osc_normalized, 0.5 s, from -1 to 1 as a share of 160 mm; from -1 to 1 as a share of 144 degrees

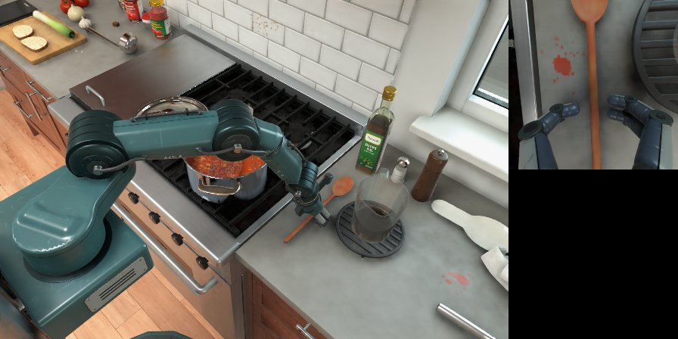R 591 -153 9, 33 1 -94, 0 -100 -1, 31, tips 0 -23 109, 10 23 110, -10 23 110. Camera 20 -489 900, 48 47 -74, 69 -72 0

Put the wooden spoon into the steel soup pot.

[-0.004, 0.005, -0.049, 0.000, 0.000, 0.000, 0.40, 0.000, 0.000, 0.000, 0.000, 0.000, 0.000, 0.000, 0.000, 0.000]
